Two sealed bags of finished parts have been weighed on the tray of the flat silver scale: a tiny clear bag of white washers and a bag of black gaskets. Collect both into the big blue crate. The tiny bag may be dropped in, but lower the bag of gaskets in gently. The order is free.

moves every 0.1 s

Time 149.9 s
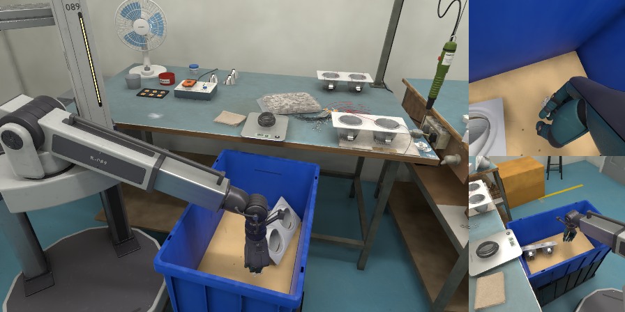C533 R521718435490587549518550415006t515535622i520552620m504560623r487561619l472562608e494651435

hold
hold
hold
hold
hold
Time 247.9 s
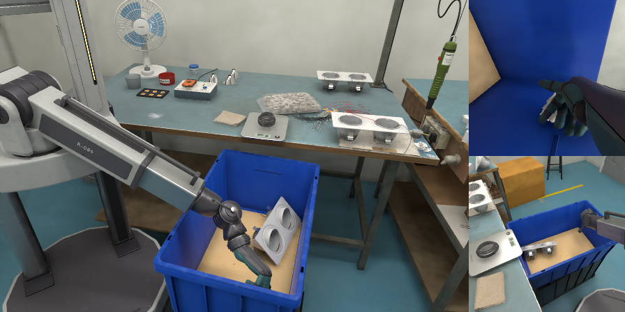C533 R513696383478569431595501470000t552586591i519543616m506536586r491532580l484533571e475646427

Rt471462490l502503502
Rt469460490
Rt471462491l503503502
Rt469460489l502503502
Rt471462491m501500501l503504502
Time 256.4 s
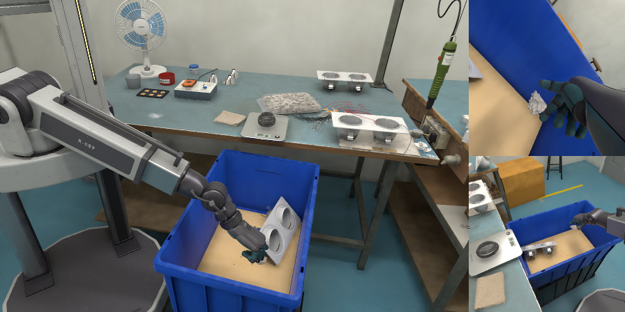C533 R514694416496599487597501476000t552586591i518550619m507537587r491531578l480532571e466632430

R497500515513499496500t471462491i500498499
R498500510509500497500t471461490l499500500
R499500504505500499500t471462491i501496499l499500500
Rt469460490i501497499
Rt470462491l501500500
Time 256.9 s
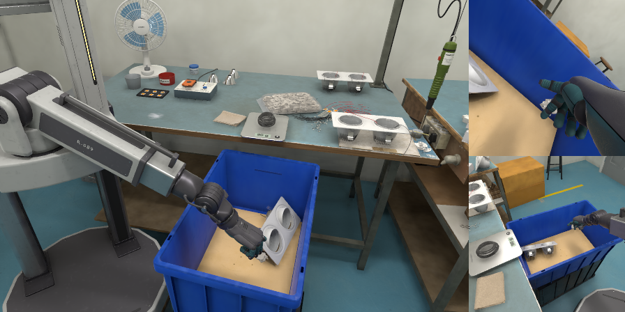C533 R513694421500600500597500477000t553586591i517554621m507537587r491531578l480532571e463632428

Rt471462490i500497499
Rt470461489i500497499
Rt470460490l499500500
Rt470460490l499500500
Rt473464492i501497499
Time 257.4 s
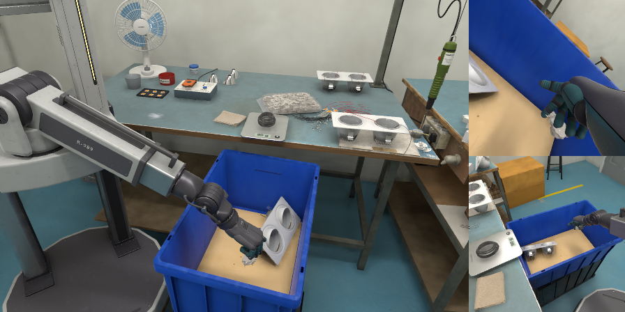C533 R513694421500600501597500477000t552586592i517557621m507537587r491531578l480532571e463632428

Rt481474495i499513502m499505510r500501503
Rt489484507i500545498m497530531r498510520l498503508
Rt505485510i503568483m497580530r494555540l490523527
Rt514496501i510566470m499596505r492593522l482557528
Rt510511485i509540473m501578480r494589496l483576506
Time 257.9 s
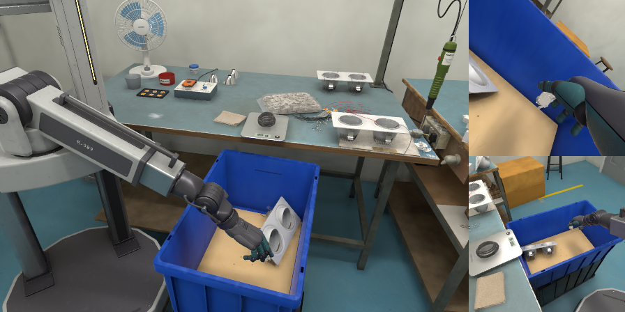C533 R513694421500600501597500477018t555583597i520624608m503608622r486583619l469555598e463632428

Rt502519481i508516484m501541475l492561487
Rt496514488i503500500m501510492l497531484
Rt496506495i500493507m500495504r500508493l500510492
Rt500501498i498473517m500479514r501495504l500501498
Rt502498501i497460514m500469514r502475513l503487508
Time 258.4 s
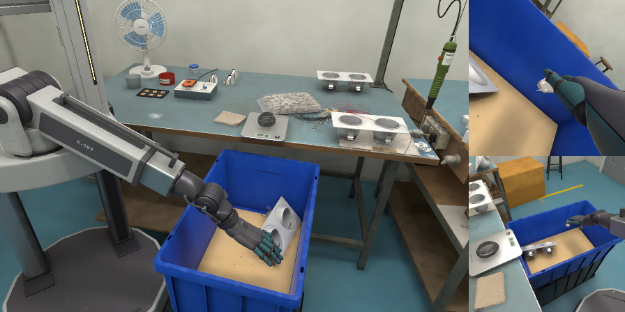C533 R513694421500600501597500477018t560600577i526629603m504637608r483636599l460616586e463632428

Rt504496502i498463508m500463509r503462514l505471511
Rt504496501i499478501m500467502r502462505l506469507
Rt503498500i500491499r501475500l504477503
Rt502498501i500493498m501490499l502489500
Rt501499501l501493500
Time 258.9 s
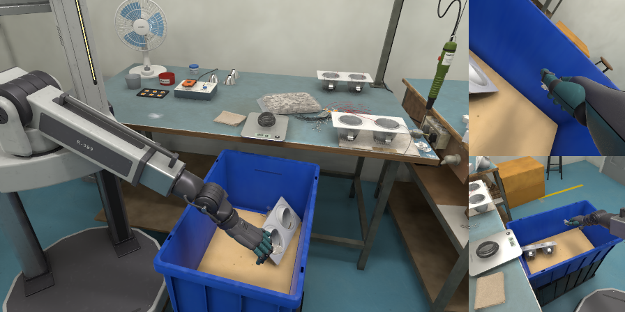C533 R513694421500600501597500477000t564596579i524591610m504594616r486589611l466580597e463632428

Ri499495498m500499500r500498500
Ri499499500
hold
Rm501502500
Rm502505500
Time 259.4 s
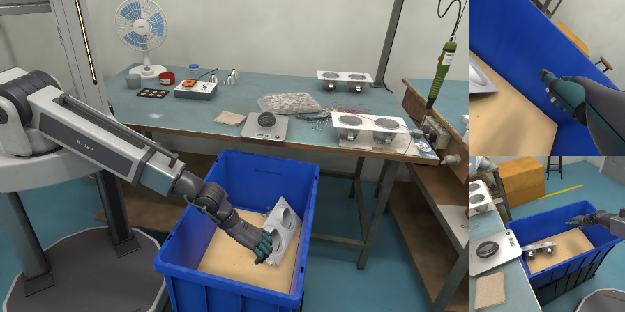C533 R513694421500600501597500477000t564596580i525591610m503590616r486587611l467576596e463632428

Ri497496500
Ri497496500m502505500
Rm502505500
Ri496495499m503506500
Ri496494499m503507500
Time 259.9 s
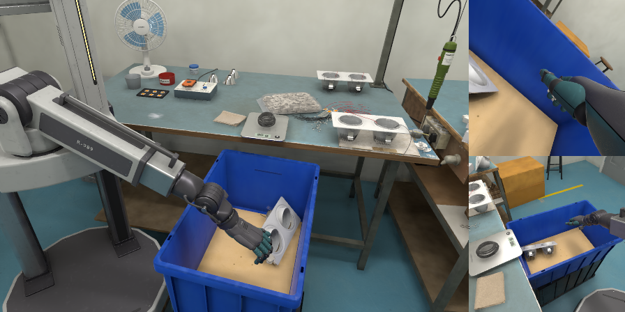C533 R513694421500600501597500477000t564596580i525591610m504590615r486587611l467576596e463632428

Ri496493499
Rm502508501
Ri495490499m503511501
Ri495488499m503513501
Ri494485498m504515501
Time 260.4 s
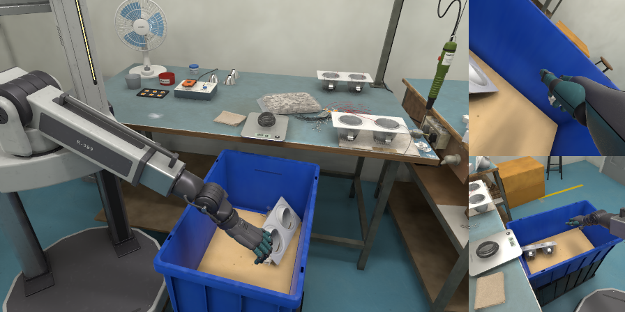C533 R513694421500600501597500477000t564596580i525595610m504587615r486587611l467576596e463632428

Ri495485498m504515500
Ri495487498m504513500
Rm504512500
hold
hold
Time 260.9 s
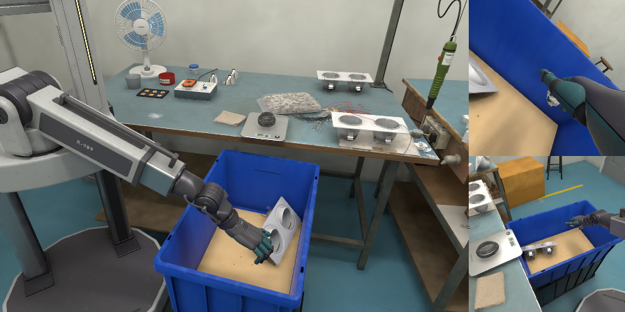C533 R513694421500600501597500477000t564596580i522584609m506597616r486587611l467576596e463632428

Ri498496499m502505500
Ri498497500m502504500
Ri498498500m501504500
Ri499498500m501503500
Ri499499500m501502500
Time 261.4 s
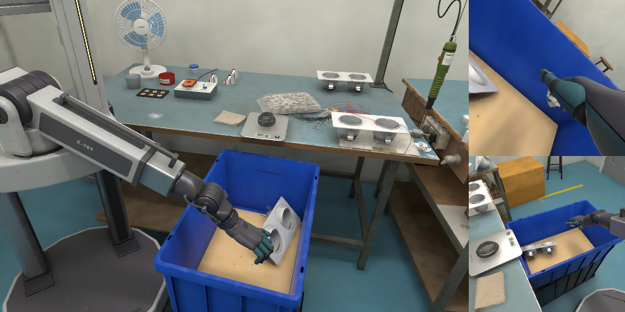C533 R513694421500600501597500477000t564596580i522585609m505596616r486587611l467576596e463632428

Rm501502500
Ri499499500m501502500
Ri498499499m502501500
Ri498499499
Ri498499499m502501500
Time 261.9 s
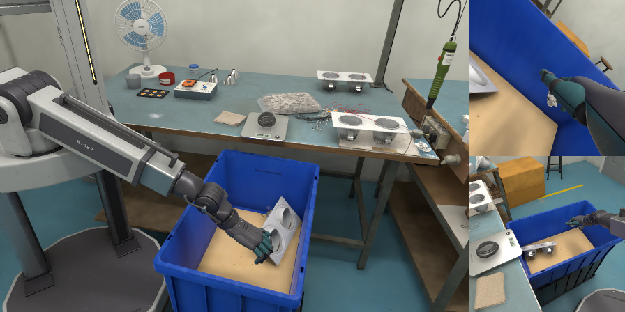C533 R513694421500600501597500477000t564596580i523588610m505594616r486587611l467576596e463632428

hold
Ri498498500
Rm502502501
hold
hold
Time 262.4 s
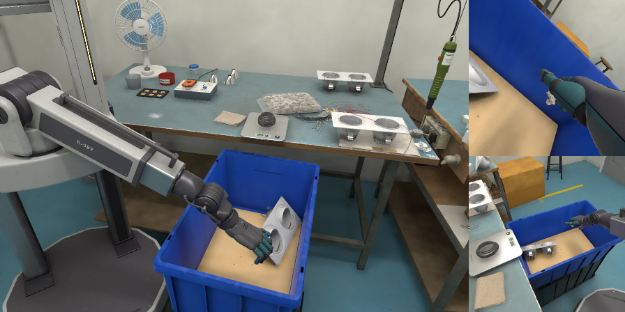C533 R513694421500600501597500477000t564596580i524590610m505592616r486587611l467576596e463632428

hold
Ri497495499m502505500
hold
hold
Ri497494499m502506500
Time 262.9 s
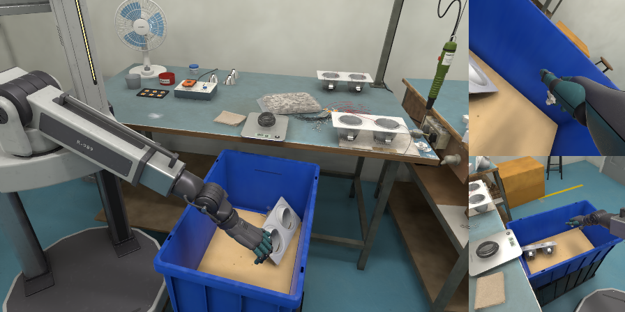C533 R513694421500600501597500477000t564596580i524590610m505591616r486587611l467576596e463632428

hold
hold
Ri497493499m503507501
hold
Rm503508500
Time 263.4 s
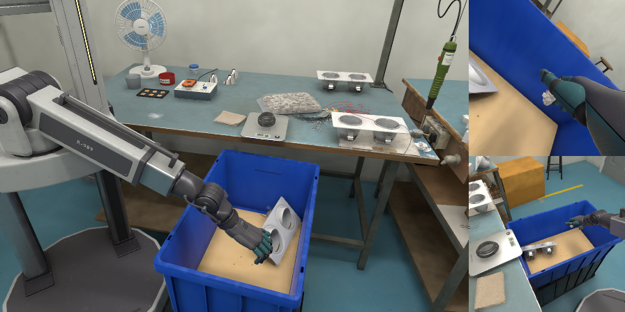C533 R513694421500600501597500477000t564596580i525591609m504590616r486587611l467576596e463632428

Ri496491500m503509500
Ri495489500m503511500
Ri495488500m503512500
Ri495487499m503513499
hold
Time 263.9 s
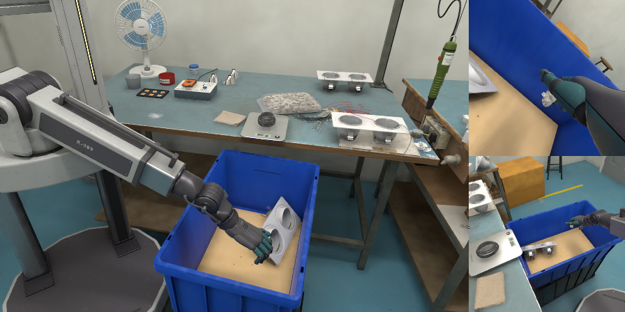C533 R513694421500600501597500477000t564596580i523588610m505594616r486587611l467576596e463632428

Ri497491499m503509499
Ri499497499m501501500
Ri500501500m498494500
Ri501503500m498492500
Ri501504500m499493500
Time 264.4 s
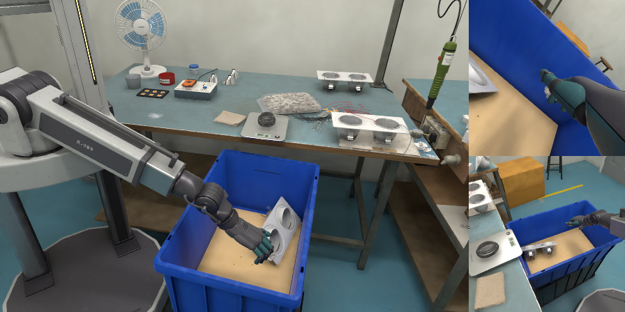C533 R513694421500600501597500477000t564596580i521581609m505596615r486587611l467576596e463632428

Ri501506501m500495501
Ri501507501m501499501
Rt499501499i501513501m501504501r500501500
Rt496504497i501529499m501521501r500510501l499504501
Rt496504497i501542491m501539495r498529499l497518500
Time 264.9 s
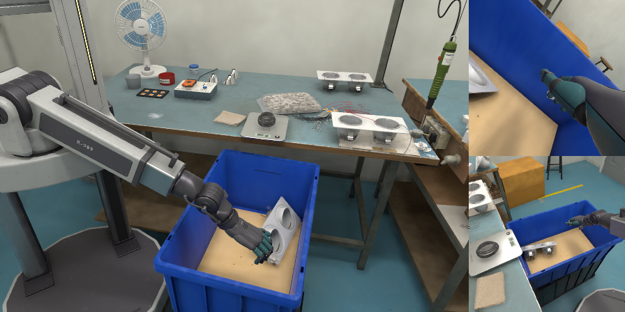C533 R513694421500600501597500477000t563597579i526598611m503601617r486590611l467577597e463632428

Rt495505497i501540483m502542487r497543489l496530496
Rt495504498i499522486m502531484r497537486l495532489
Ri498509491m502521484r499522486l496525486
Rt496502499i498503497m502515486r500510492l498513490
Ri497501499m502512486r500505495l499506493
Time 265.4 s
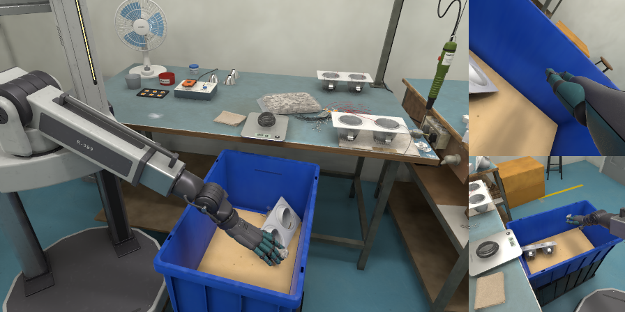C533 R513694421500600501597500477026t556603575i529643589m503645602r483637597l461618584e463632428

Rt499501500i497498503m502510487r499503497
Ri496496505m502508489r499503497
Rt500501499i497495507m502506491r500502498
Ri498496505m502502496r500501499l500500501
Rt501500499m500498503l500501500
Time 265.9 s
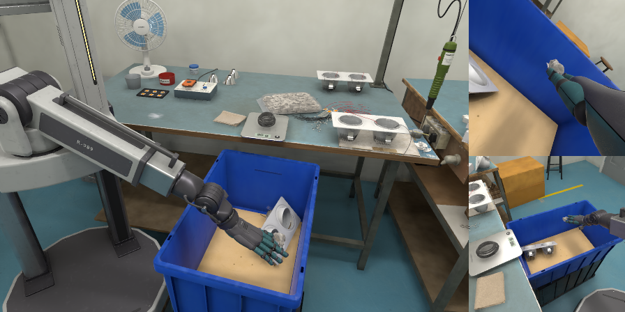C533 R513694421500600500597500477028t556604574i525639593m506655589r482642593l460620581e463632428

Rt499500500m499495507
Rt500499500m499495507
Rt499500500i501501499m500496505
Rl500500499
Ri499500500
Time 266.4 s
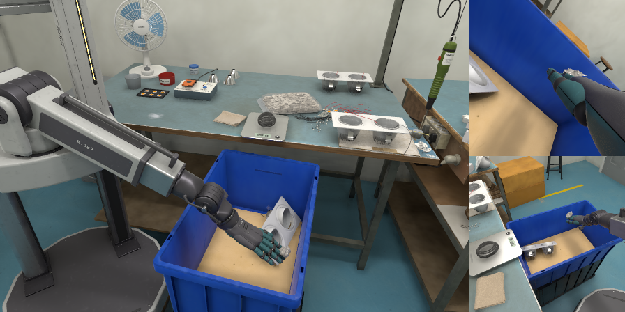C533 R513694421500600501597500477025t555604574i528641591m503647600r482642593l460621581e463632428

Rm502502498
Rt501500500m502503497
Ri498497503m502504496
Ri498497504m502504495
Ri498497504m503504495
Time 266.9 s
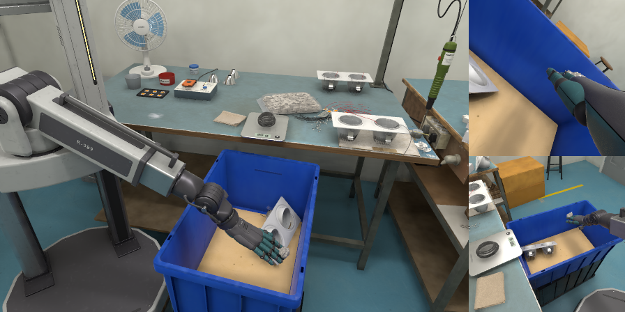C533 R513694421500600501597500477026t556604574i528642589m504647600r482642593l460621580e463632428

Ri498496505m502505494
Ri498495507m503505493
Ri497494507m502505493
Rm503505493
Rm503504493
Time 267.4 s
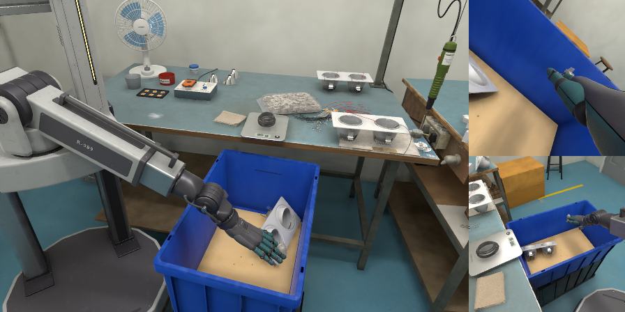C533 R513694421500600501597500477026t556604574i528640593m504650597r482642593l460621580e463632428

Ri496497504
hold
Rm503503496
hold
Ri495497503m504502498
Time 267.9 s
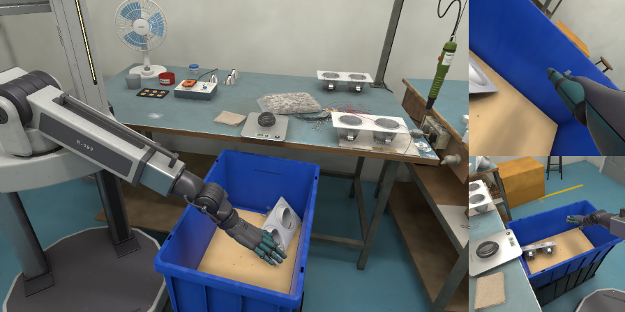C533 R513694421500600501597500477026t556604574i528639594m503651594r482642593l460621580e463632428

Ri495498502m504501499
Ri496499500m504500500
Ri499501498m500498503
Ri499501498m499499502
Ri500502498m498499502
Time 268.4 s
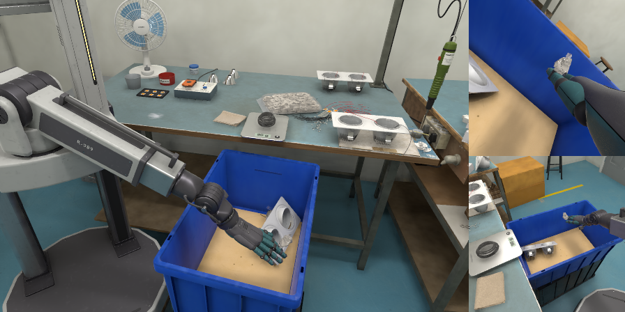C533 R513694421500600500597500477025t556604574i525638594m505651595r482642593l460621580e463632428

Ri500501499m499499502
Ri500501499
Ri501502498
Rm502501498
Rm503503496
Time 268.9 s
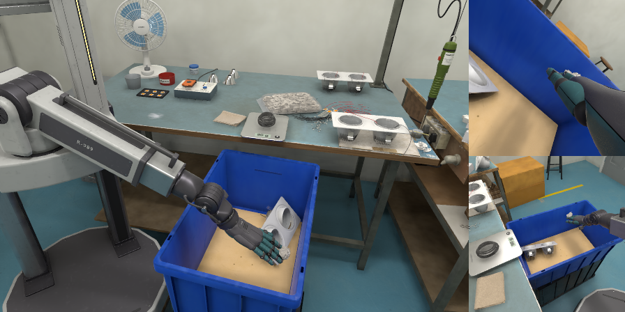C533 R513694421500600501597500477026t556604574i527642590m502647600r482642593l460621580e463632428

Ri498498503
Ri498497504m503504495
Ri498496505
Ri498495507m503505494
Ri498495507m503505493
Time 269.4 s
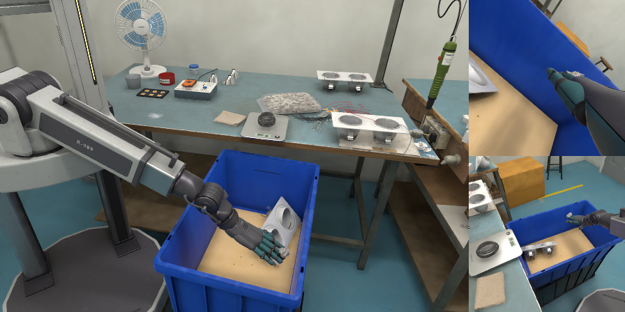C533 R513694421500600501597500477026t556604574i528643589m504648599r482642593l460621580e463632428

Ri497494507m503505493
Ri497496505
Ri497496504m503504494
Ri496496504m503504495
Rm503503496
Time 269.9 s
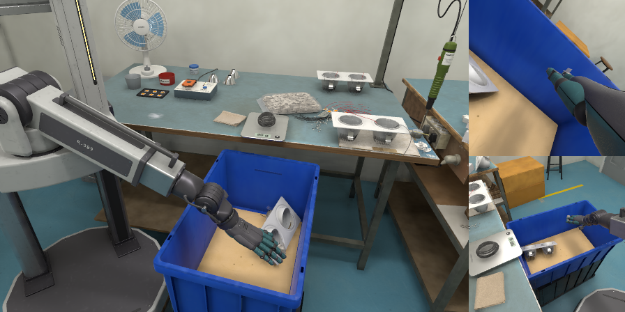C533 R513694421500600500597500477026t556604574i528640593m504650596r482642593l460621580e463632428

Rm503504496
Ri496498503m503503497
Rm504503497
Ri495498502
Ri495498502
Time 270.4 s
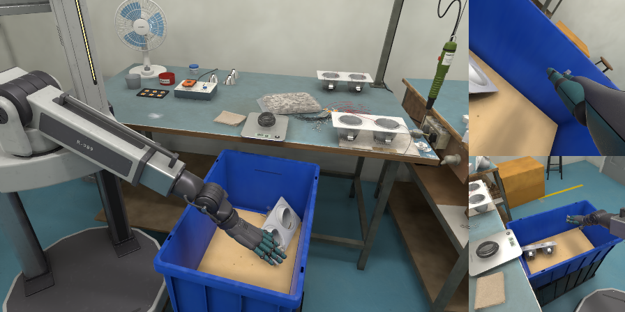C533 R513694421500600501597500477026t556604574i528640593m504651596r482642593l460621580e463632428

hold
Rm504502497
Ri495498503
hold
Rm505502497
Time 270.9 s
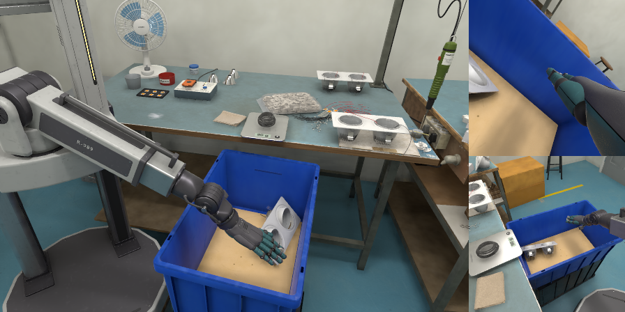C533 R513694421500600501597500477026t556604574i527640593m504650596r482642593l460621580e463632428

Ri496498502
Ri496499500
Ri499501498m501499501
Ri502501498m497498503
Rm496498503
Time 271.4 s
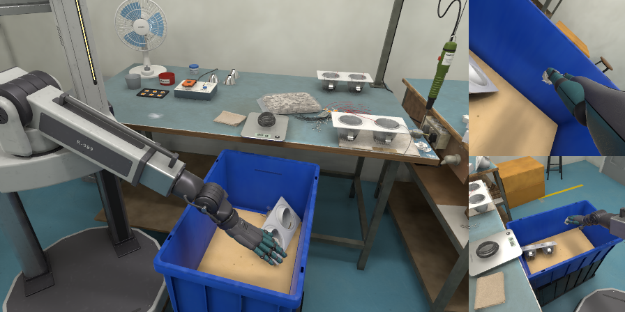C533 R513694421500600501597500477026t556604574i523639593m507651595r482642593l460621580e463632428

Ri502501499
Ri502501499
Rt501498502i500489511m501495505r500499501
Rt502489511i498443525m500461525r501483515l500497504
Rt498478519i494404502m501408516r504433525l504466522
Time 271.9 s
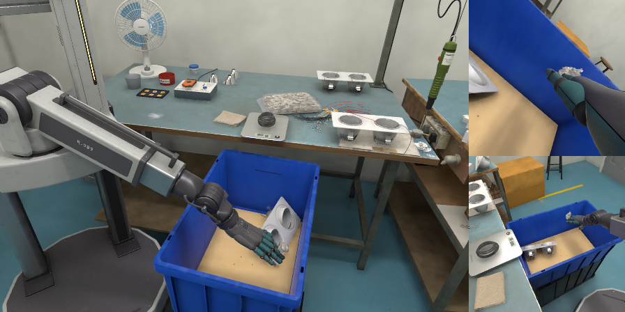C533 R513694421500600501597500477014t557601578i526623607m504637609r483637597l460620581e463632428

Rt486470522i493409469m501395479r508397494l513427514
Rt478475516m502427455r508410465l519418482
Rt482483509i498484477m501471460r506452451l514443466
Rt491494501i499496489m500492477l510479469
Rt496494502i499498493m501497482r500497488
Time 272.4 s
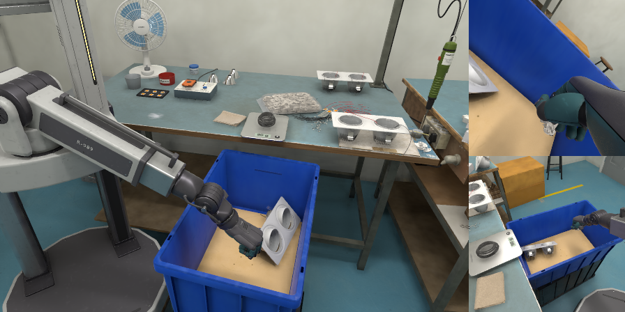C533 R513694421500600501597500477000t535568601i520531574m504531582r492527572l480529571e463632428

Rt497495502m502497484
Rt497494502i498500500m503498488l501500498
Ri498500500m503499491l501500498
Rt497499500i498501502m504499492
Rt497501500i498502503
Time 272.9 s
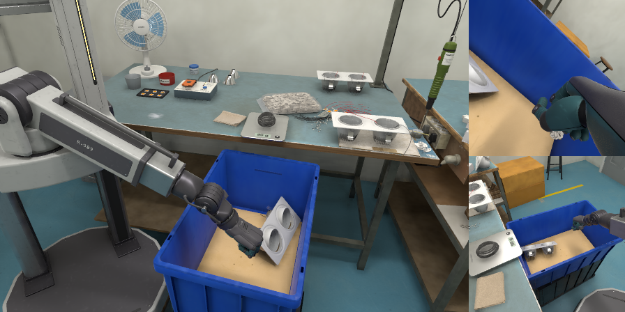C533 R513694421500600501597500477000t536561602i519530568m502529572r491526568l480529565e463632428

Rt499502500i498502504m506499493
Ri498502505
R500500499t499502500i498502505
R500500495497499500500t498503500i498502506m507499494
R501500490492499501500t497503499i498502505m507499495
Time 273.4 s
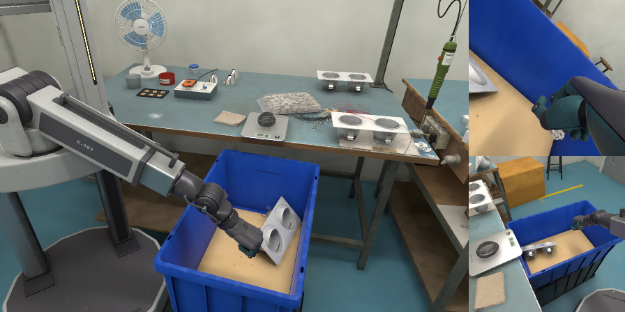C533 R513694420500600499597500478000t538563602i520531569m503529571r491526568l480529565e463632428

R501500484487499502500t496504499i498502506m508499495
R502500480483498503500t495504499i498502506
R502500478481497503500t495504499i498502507m508498496
R502500478481497503500t495504498
R502501478481498502500t494504498i498503508m508498496
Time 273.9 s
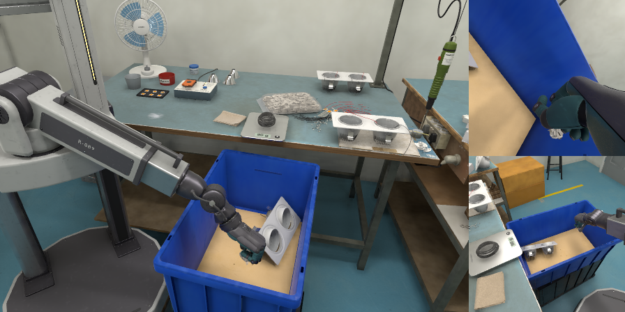C533 R514694409496595470598499482000t538565602i520531569m504529573r492526569l481529565e466634430

R502501478481498502500i498503509m508498496
R502501477481498503500i498503510m509498495
R501501477480498503500t494503498m509498495
R501502477480498503500t493503499i497503510
R502502478481497503500t493503499i497503510
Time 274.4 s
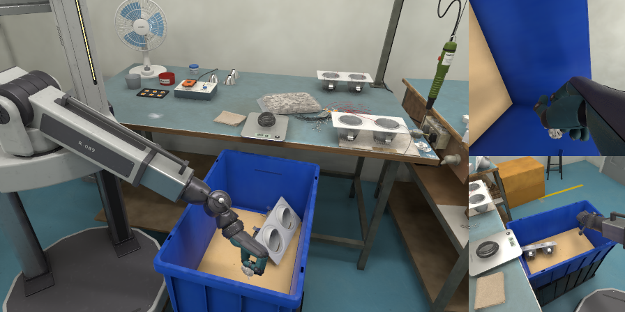C533 R515694396493579438599498487000t537566601i520532571m504529574r492526569l481529565e468641431

R502501481484498502500i497503511
R501501487489499501500t493503499m510498496
R500500492494499501500i497503511
Rt493504498i497503511
R499500499499500500500i497503512m511498495
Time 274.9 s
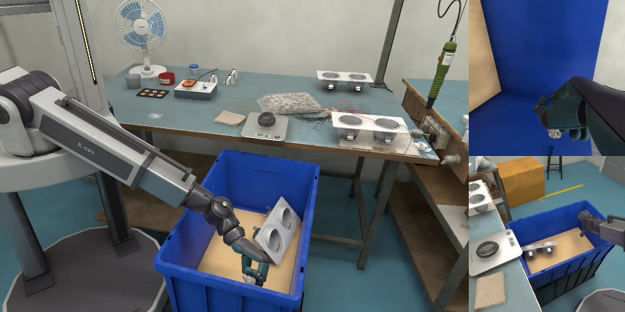C533 R515694390493567426600499490000t536565602i520532572m504529575r492526569l481529565e469645431

Rt493504497m511498494
R500500499i497503512
Ri497504512m512499494
hold
Rt495505497i497504512m512499494
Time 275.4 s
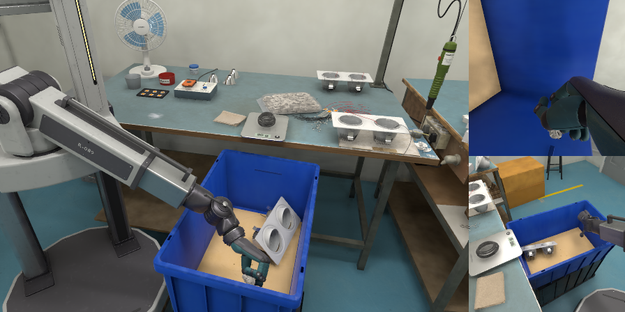C533 R515694390493566425599499490000t535564602i520531573m504529575r492526569l481529565e469645431

hold
Ri497504513
Rt495506496
Rm512499493
Rt496507496m512499492
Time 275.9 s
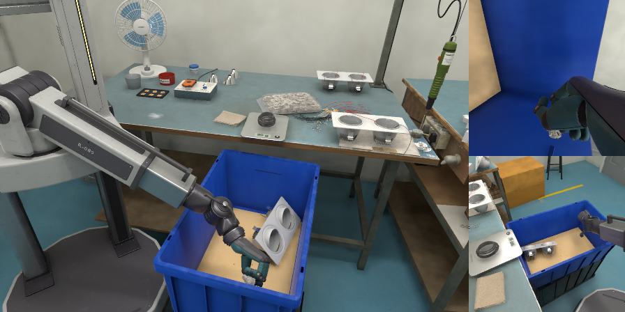C533 R515694390493566425599499490000t535564602i520532573m504529575r492526569l481529565e469645431

hold
Rt496507496
Rm512499491
Rt496507495
Ri497504514
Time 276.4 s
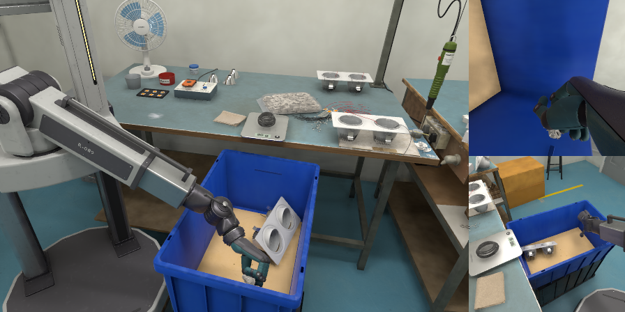C533 R515694390493566425599499490000t536564602i520532573m504529576r492526569l481529565e469645431

Rt496507495m512499490
Rt496507495
hold
Rm512499489
hold
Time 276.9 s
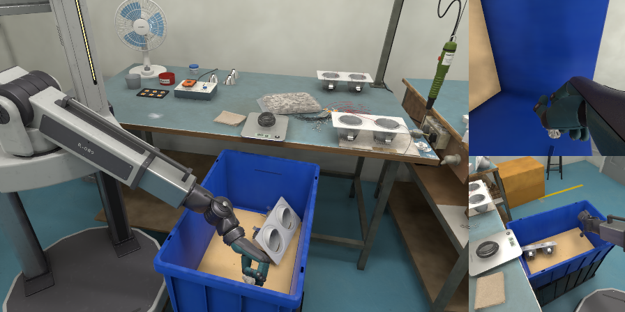C533 R515694390493566425599499490000t536565601i520532573m504529576r492526569l481529565e469645431

Rm512499488
Rt496507496i496504514m512499487
hold
hold
Rm513500486
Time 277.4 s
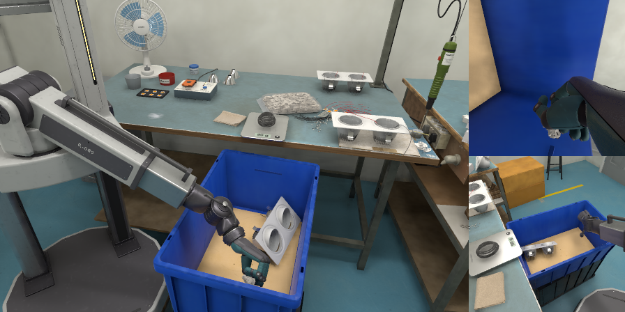C533 R515694390493566425599499490000t537565602i519532573m504529576r492526569l481529565e469645431

hold
hold
Rt496507495i496504515m513500485
hold
Rm513500485
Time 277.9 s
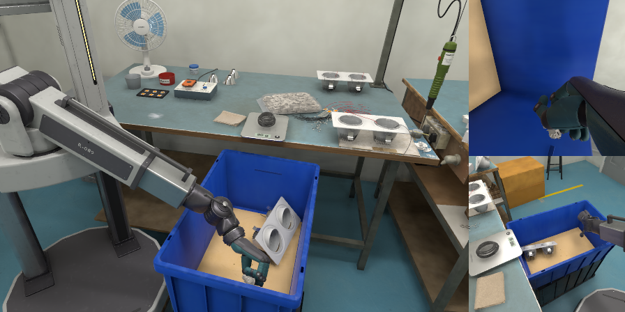C533 R515694390493566425599499490000t536565602i519531573m504529575r492526569l481529565e469645431

Rt496507495m513500485
Rm513500485
hold
Rt497509493m513499485
hold
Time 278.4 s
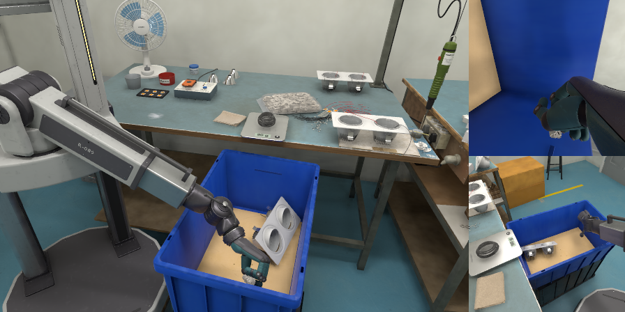C533 R515694390493566425599499490000t535563603i519532574m504530575r492526569l481529565e469645431

Rt498511492m513499484
hold
Rt499512491
Rm514498484
Rt499513490
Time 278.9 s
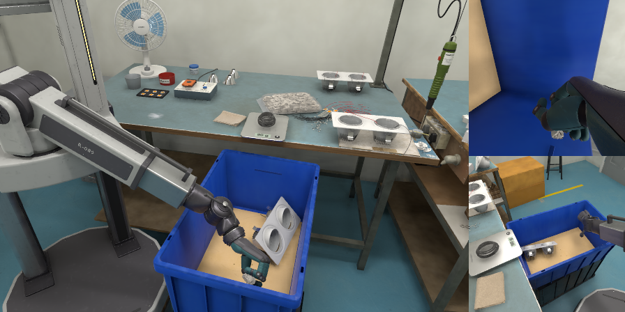C533 R515694390493566425599499490000t537562604i519531572m503529570r492526569l481529565e469645431

Rt498514489m513498486
Rt497513489m513498487
Rt491512491
Rm515498488
Rt491508496i498505511m515498487
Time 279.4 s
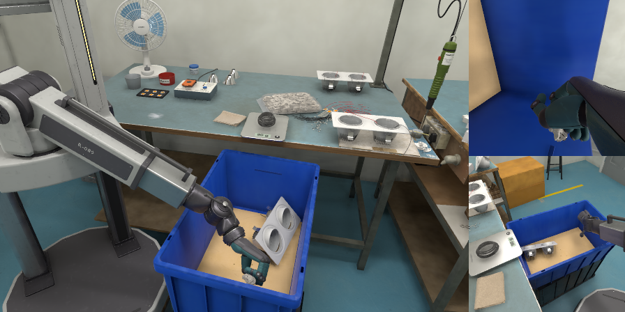C533 R515694390493566425599499490000t542563601i518532577m502530569r491526568l481529564e469645431

Ri498504510m514497489
Ri498504509m513497492
Rt491516489i498504508m513497495
Rt492517487i498502503m509497497
Ri499499499m505497502
